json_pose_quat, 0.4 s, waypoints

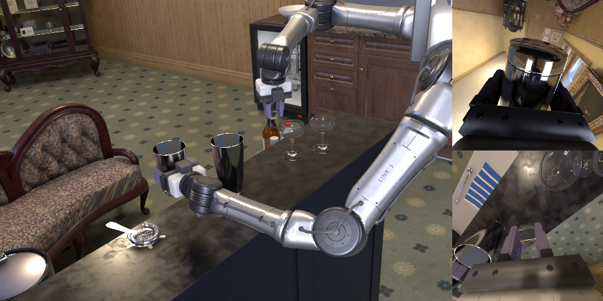R 492 -41 214, 8 -14 -99, -85 -53 0, 26. L 694 257 157, 80 -60 0, 60 80 0, 80. Base. Camera 136 1213 734, 35 -83 -44, -94 -34 -9
{"right": {"position": [0.492, -0.041, 0.214], "rotation": [0.039, 0.873, -0.481, 0.070], "gripper": 0.026}, "left": {"position": [0.694, 0.257, 0.157], "rotation": [0.671, 0.222, 0.671, -0.223], "gripper": 0.080}, "base": [0.000, 0.000, 0.000]}

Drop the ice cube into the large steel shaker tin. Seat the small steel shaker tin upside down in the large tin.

{"right": {"position": [0.550, 0.041, 0.216], "rotation": [0.008, 0.944, -0.329, 0.030], "gripper": 0.022}, "left": {"position": [0.695, 0.257, 0.202], "rotation": [0.670, 0.225, 0.671, -0.224], "gripper": 0.070}}
